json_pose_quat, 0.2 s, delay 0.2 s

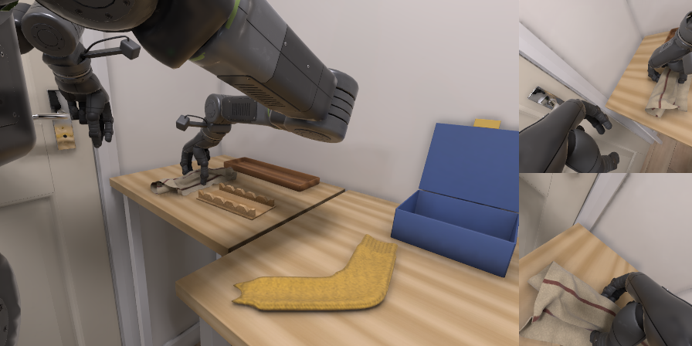R 538 -289 15, 1 0 -100, 84 55 1, 44, tips 14 15 124, 24 74 125, 6 74 125, -10 43 56, -22 42 51. L 408 -98 152, 0 0 -100, -100 -4 0, 36, tips 15 -22 124, 24 -72 125, 6 -72 125, -10 -41 66, -21 -39 60. Base. Camera -242 -285 273, 93 -22 -30, -22 -97 3
{"right": {"position": [0.538, -0.289, 0.015], "rotation": [0.005, 0.475, 0.880, 0.002], "gripper": 0.044, "thumb": [0.014, 0.015, 0.124], "index": [0.024, 0.074, 0.125], "middle": [0.006, 0.074, 0.125], "ring": [-0.010, 0.043, 0.056], "little": [-0.022, 0.042, 0.051]}, "left": {"position": [0.408, -0.098, 0.152], "rotation": [0.001, -0.722, 0.692, 0.000], "gripper": 0.036, "thumb": [0.015, -0.022, 0.124], "index": [0.024, -0.072, 0.125], "middle": [0.006, -0.072, 0.125], "ring": [-0.010, -0.041, 0.066], "little": [-0.021, -0.039, 0.060]}, "base": [0.000, 0.000, 0.000]}

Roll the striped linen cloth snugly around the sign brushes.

{"right": {"position": [0.537, -0.290, 0.011], "rotation": [0.003, 0.475, 0.880, 0.000], "gripper": 0.030, "thumb": [0.015, 0.025, 0.123], "index": [0.023, 0.069, 0.124], "middle": [0.006, 0.068, 0.124], "ring": [-0.011, 0.043, 0.056], "little": [-0.021, 0.041, 0.052]}, "left": {"position": [0.409, -0.098, 0.152], "thumb": [0.015, -0.021, 0.124], "little": [-0.021, -0.039, 0.059]}}
